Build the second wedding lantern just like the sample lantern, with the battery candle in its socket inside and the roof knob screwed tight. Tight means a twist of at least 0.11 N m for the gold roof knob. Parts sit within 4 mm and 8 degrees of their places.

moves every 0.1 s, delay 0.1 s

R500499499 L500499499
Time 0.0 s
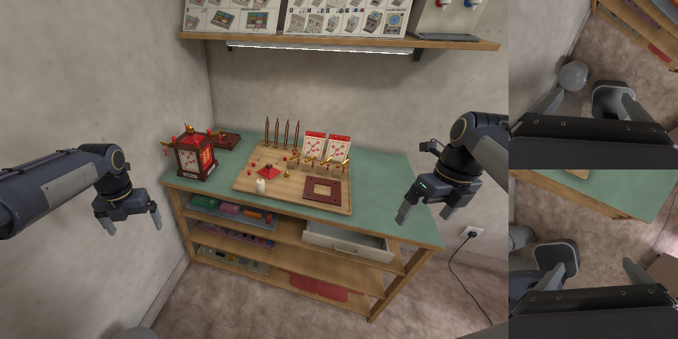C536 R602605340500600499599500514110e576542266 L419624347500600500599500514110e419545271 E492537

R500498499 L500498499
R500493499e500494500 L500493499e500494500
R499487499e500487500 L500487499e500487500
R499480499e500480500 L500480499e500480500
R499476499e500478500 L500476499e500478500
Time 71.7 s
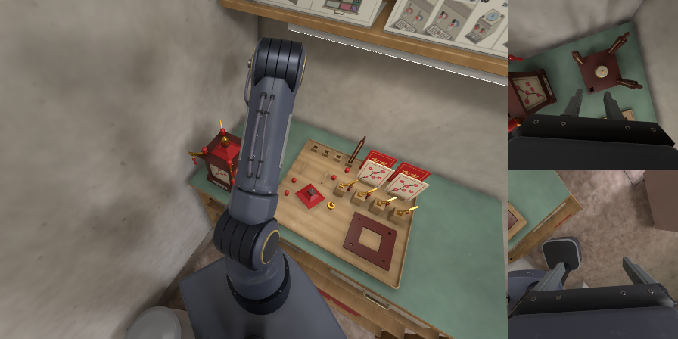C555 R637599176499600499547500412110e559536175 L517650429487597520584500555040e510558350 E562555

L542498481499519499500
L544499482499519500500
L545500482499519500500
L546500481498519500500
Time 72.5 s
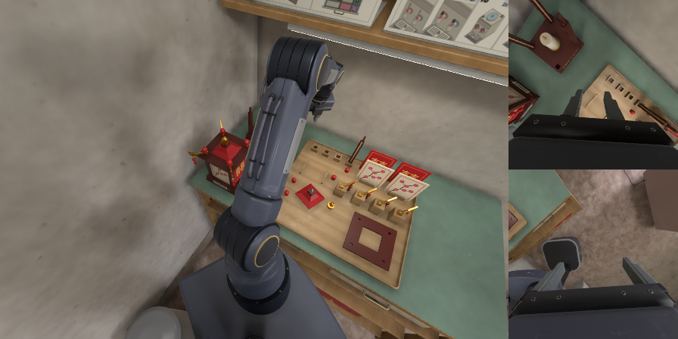C555 R637599176499600499547500412110e558536175 L558650414500598520600500500040e520556344 E562555

L550502480499519500500
L550501480499518499500
L551501479499517499500e518511502
L554501478499517500500
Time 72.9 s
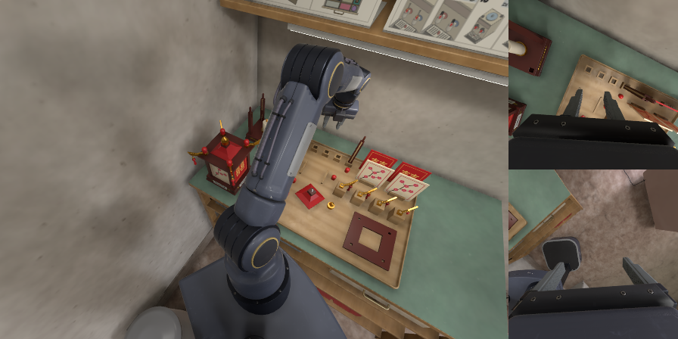C555 R637599176499600500547500412110e558536175 L579651406505598518596500473040e527559344 E562555

L551502479499516500500
L549503481499516500500
L541509486500513500500
L531514491500510500500
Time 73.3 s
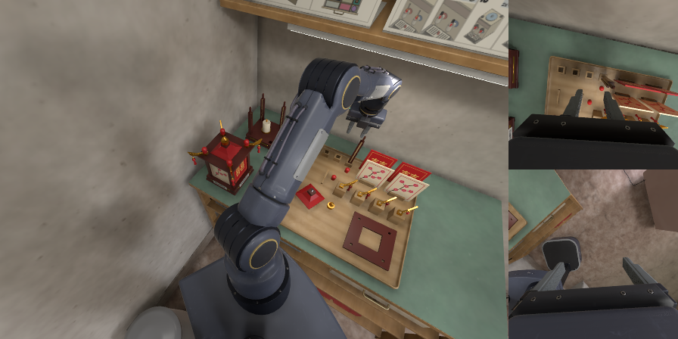C554 R636600176499600500547500412110e558536175 L599653398508599515588500453040e537566344 E562555

L520515496500506500500
L511512499500503499500
L504507500
hold
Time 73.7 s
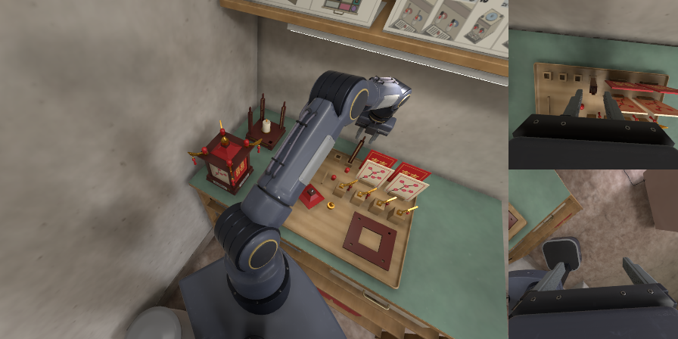C555 R636600176499600500547500412110e558536175 L605658397509599514586500448040e541571345 E562555

L499500500
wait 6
L498499500
hold
hold
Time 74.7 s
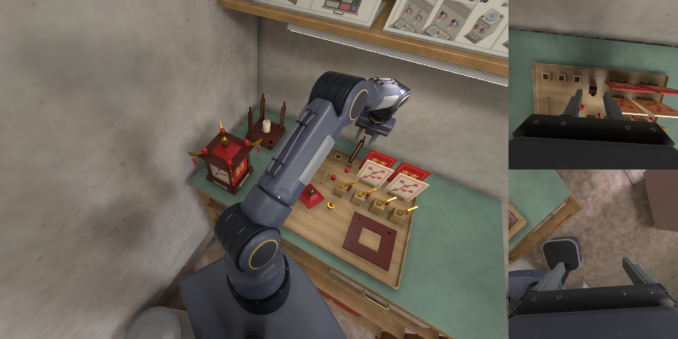C555 R636600176499600500547500412110e558536175 L605658398509599514586500448040e541572345 E562555

hold
L500504500
L500510501500501500500
L500515503
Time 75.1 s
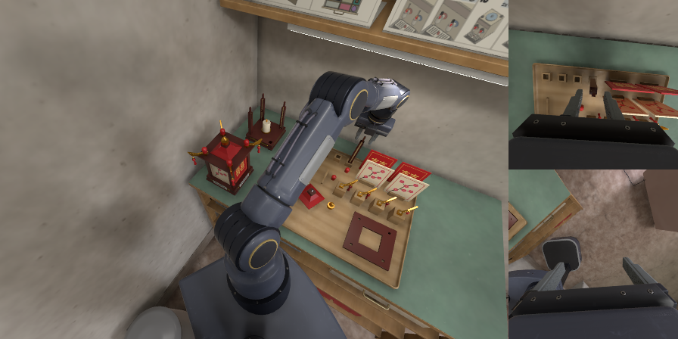C554 R636600176499600500547500412110e558536175 L605660398509599514586500448040e542572345 E562555

L501517504501500500500
L502519503501500500500
L501519503
L501516503
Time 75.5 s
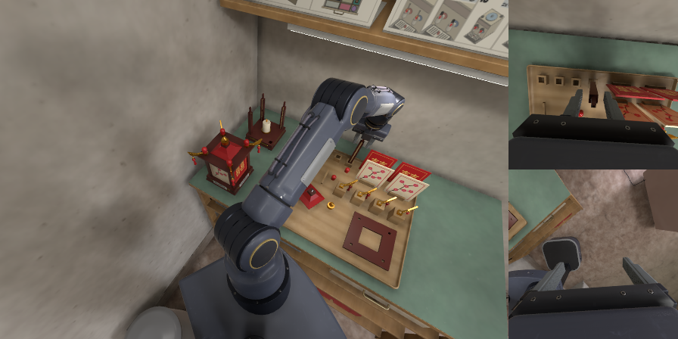C555 R636600176499600500547500412110e558536175 L606667399509598515585500448040e544576347 E562555

L500514502
L500510501
L500506501
hold
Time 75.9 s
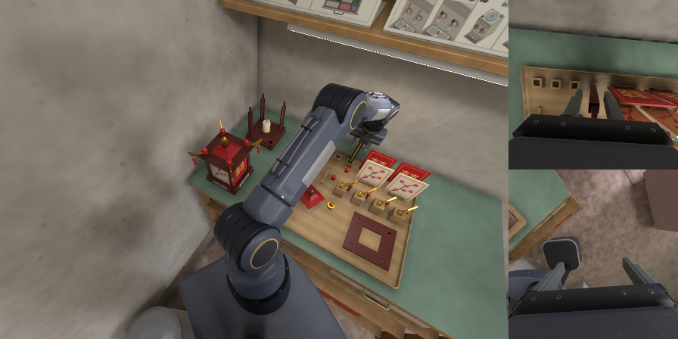C555 R636600176499600500547500412110e558536175 L606673400509598515585500448040e545580348 E562555

hold
hold
L499499500500500500460
hold
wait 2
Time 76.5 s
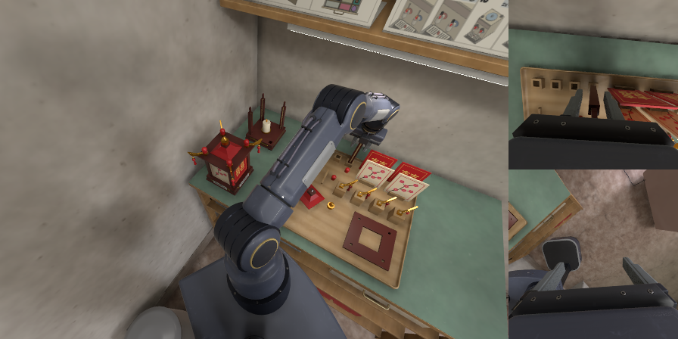C555 R636600176499600500547500412110e558536175 L607673400509598515585500448026e545581348 E562555

hold
hold
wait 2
L499485499
L498472499500501500500
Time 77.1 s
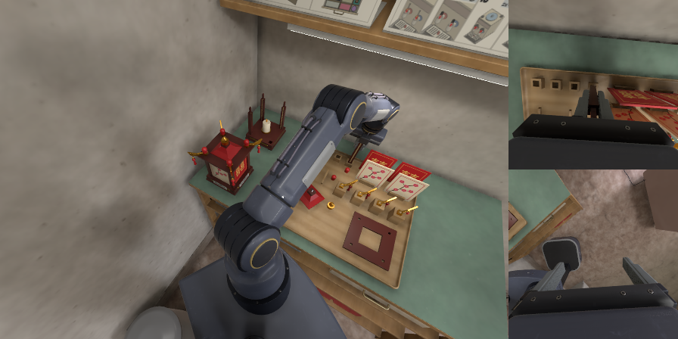C555 R636600176499600500547500412110e558536175 L607673400509598515585500448015e545581348 E562555

L493469501500507500500
L486477503500514500500
L473485506500518500500
L462487508500520500500
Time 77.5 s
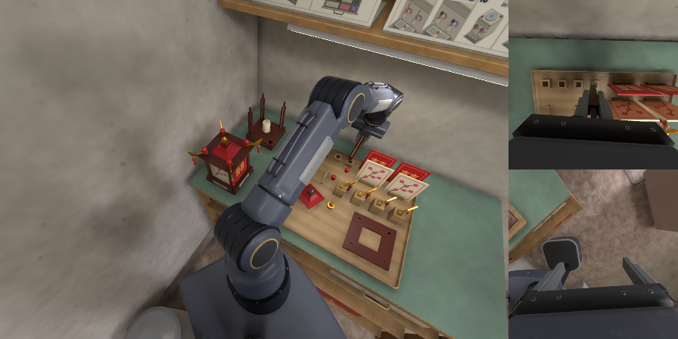C554 R636600176499600500547500412110e558536176 L604663401510598514580500440015e541575348 E562555

L453491511499521500500
L452493512499521500500
L453495512499521500500
L457496510500520500500
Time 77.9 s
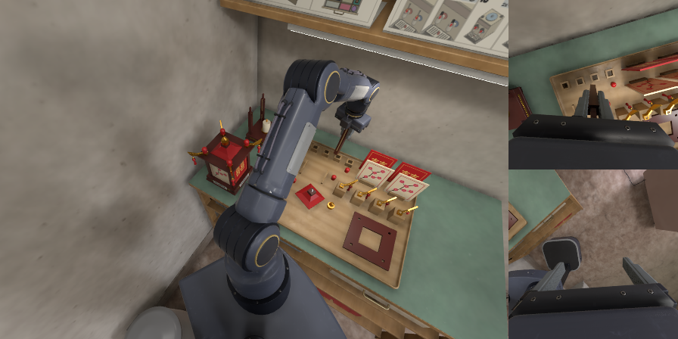C555 R636600176499600500547500412110e558536175 L587659405514598510559500419015e526567352 E562555

L460498508500520500500
L462498507500521500500
L461498507500521500500
L461498507500521500500
